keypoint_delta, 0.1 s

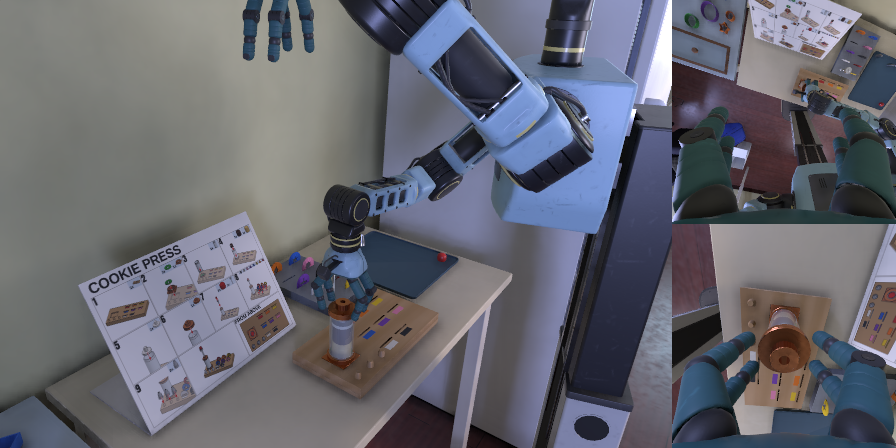R 29 583 893, 0 100 1, -87 -1 50, 59, tips 19 -37 131, 19 38 131, -19 37 131, -19 -37 131. L -78 76 792, 0 100 0, 32 0 95, 112, tips 19 66 131, 19 -66 131, -19 -66 131, -19 66 131. Base. Camera 745, 1 41 91, 100 -2 0

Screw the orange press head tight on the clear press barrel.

R500501501507498542495500456t500500500i500500500m500501500r500500500 L500500500500500500500500500 B500500500
